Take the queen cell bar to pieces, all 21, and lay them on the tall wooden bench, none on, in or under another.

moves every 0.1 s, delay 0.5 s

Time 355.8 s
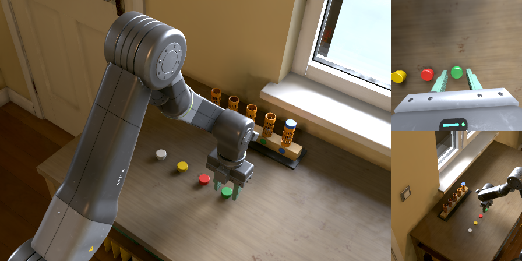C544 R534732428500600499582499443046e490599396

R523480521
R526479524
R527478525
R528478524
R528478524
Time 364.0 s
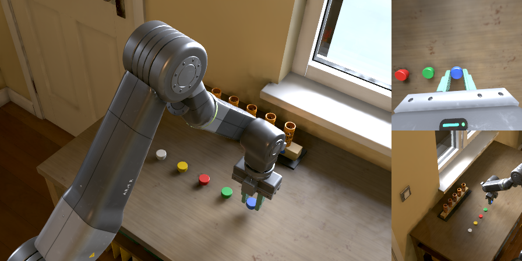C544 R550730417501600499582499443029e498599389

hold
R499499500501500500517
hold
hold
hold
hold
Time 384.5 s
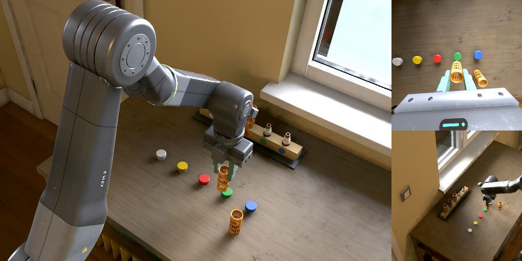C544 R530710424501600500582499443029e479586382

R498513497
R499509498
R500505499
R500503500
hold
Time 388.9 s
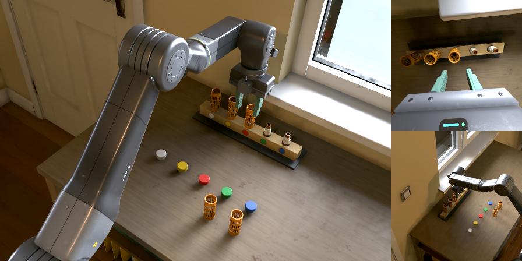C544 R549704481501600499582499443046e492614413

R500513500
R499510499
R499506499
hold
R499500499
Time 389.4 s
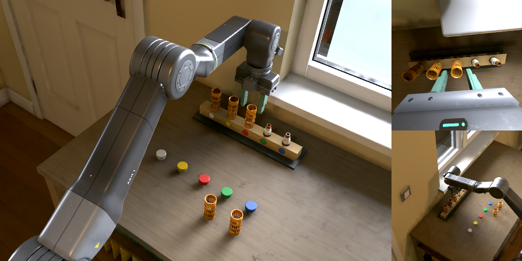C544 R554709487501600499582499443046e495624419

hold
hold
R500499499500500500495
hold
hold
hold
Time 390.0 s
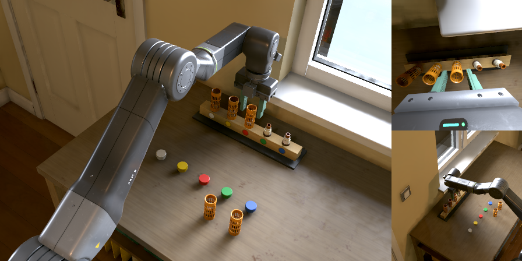C544 R553713487501600499582499443046e496626420

R499499499501500500495
hold
R500499499500500500495
hold
R500499500500500500495
R499499499
hold
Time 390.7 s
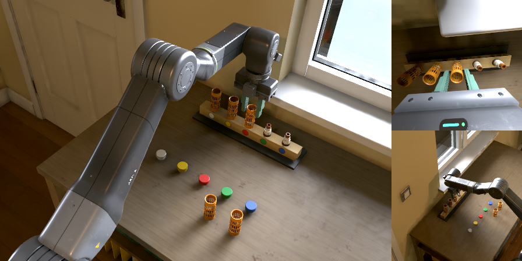C544 R553713487501600500582499443036e496626420

hold
R500499499500500500495
hold
hold
R499498499
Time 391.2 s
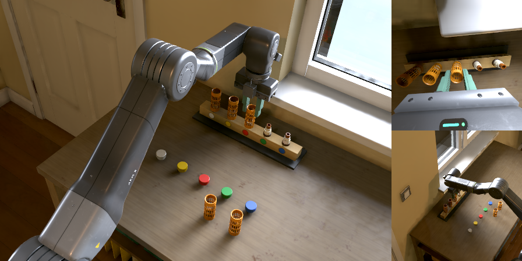C544 R553713487501600500582499443029e496626420

R498497499
R498497499
R499496498
R499495498
R499495498
R500495499
R500494499
R500494500
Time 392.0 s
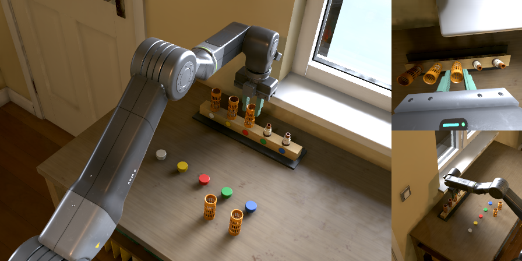C544 R553712487501600500582499443029e496625420

R500495500
hold
hold
R499499499
hold
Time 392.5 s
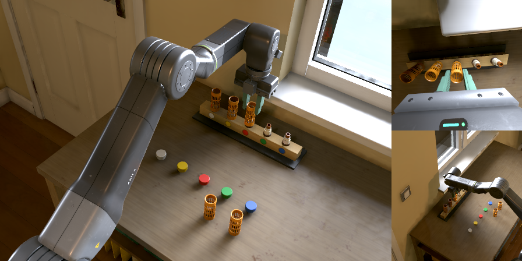C544 R553710487501600500582499443029e495625419

hold
R499496499
R499491499
R499485499
R499481499
R498481497
R497484494
R494489490
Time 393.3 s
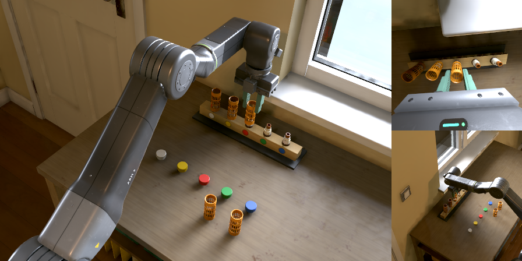C544 R553708487501600500582499443029e495624419

R491494485
R485497478
R481498472
R478501467
R476505465
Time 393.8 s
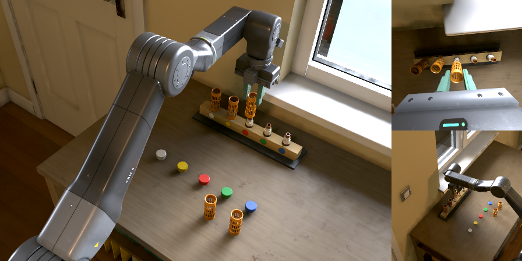C544 R552700486501600500582499443029e494620417

R475508464
R476508464
R476508465
R476509466
R476510466
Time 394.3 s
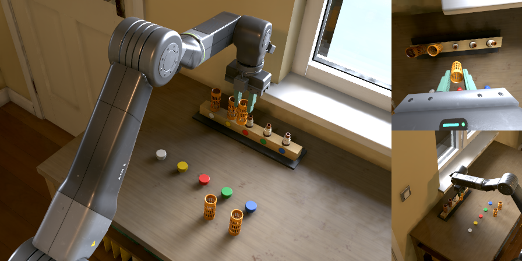C544 R544699474501600500582499443029e488607408

R476510465
R475509465
R475509465
R476509466
R477510466
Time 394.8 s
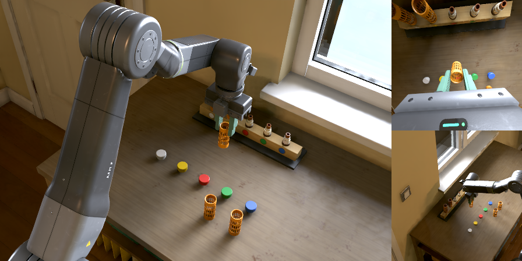C544 R531704456501600500582499443029e480595397

R479509469
R481509472
R486510477
R490513482
R494515489
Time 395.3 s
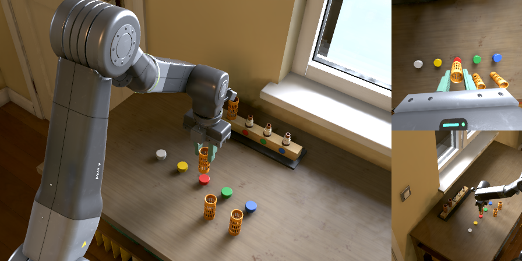C544 R518709438501600500582499443029e473587387

R497516495
R498514498
R499510498
R500505498
R500502498
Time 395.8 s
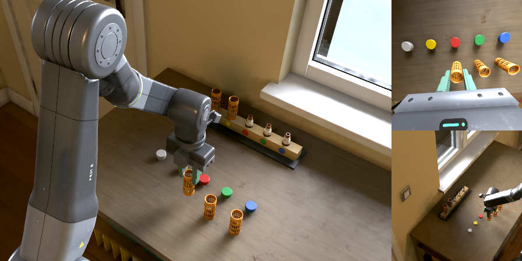C544 R509716424501600500582499443029e470584382

hold
hold
R499500500500500500517
hold
hold
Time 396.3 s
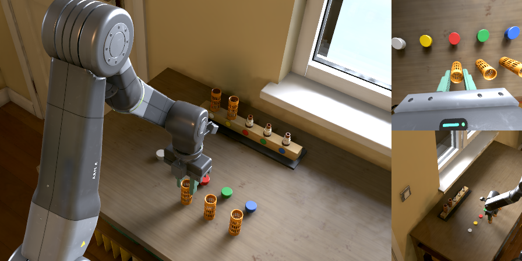C544 R508722423501600500582499443029e472586386

R500499499
hold
hold
hold
R500496499
R499492499
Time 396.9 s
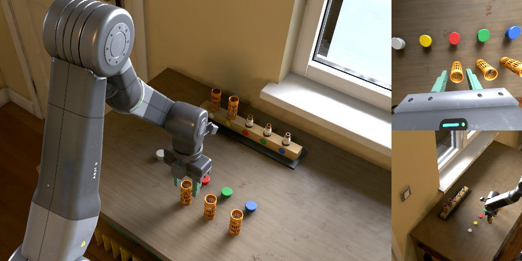C544 R508722423501600500582499443046e472586386

R499485499
R500480500
R501479502
R502481506
R505486512
R508491518
R510494526
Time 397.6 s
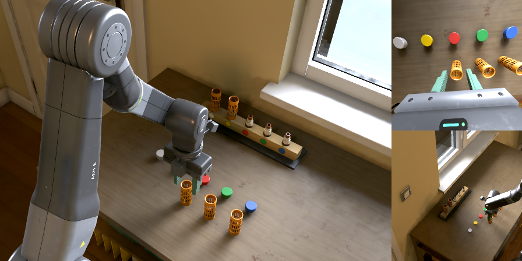C544 R508719423501600500582499443046e471585384

R512495532
R514496536
R515496538
R515495540
R515494540
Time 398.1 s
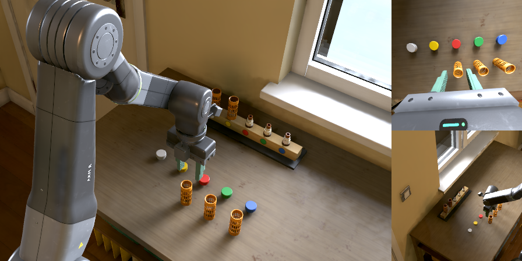C544 R510711428501600500582499443046e469583381

R515495540
R515495540
R515495540
R515494539
R516493539
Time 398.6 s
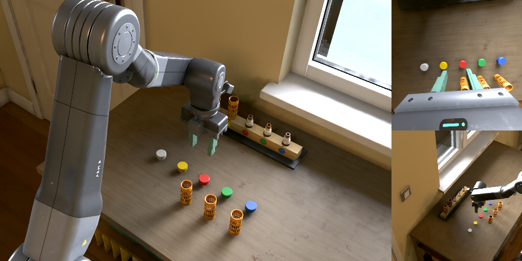C544 R518708448500600499582499443046e474590392

R517493538
R517496536
R516498533
R514498529
R513498524
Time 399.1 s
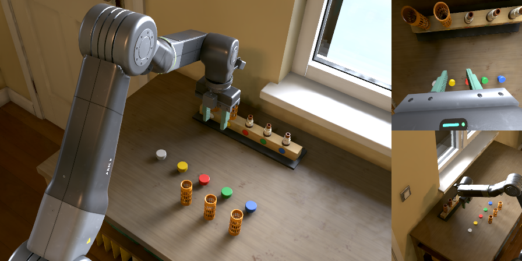C544 R527706470500600499582499443046e479600405

R512501519
R510505514
R506510509
R504513505
R501515501
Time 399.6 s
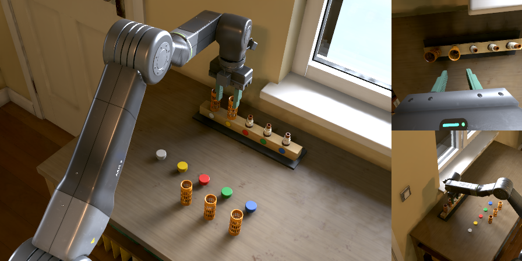C544 R536704489500600499582499443046e485615417

R500514500
R499510499
R500506499
R500502499
hold
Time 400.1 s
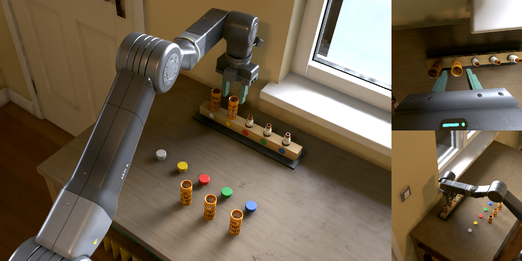C544 R541708496500600499582499443046e488625423

hold
R499499499500500500495
hold
hold
hold
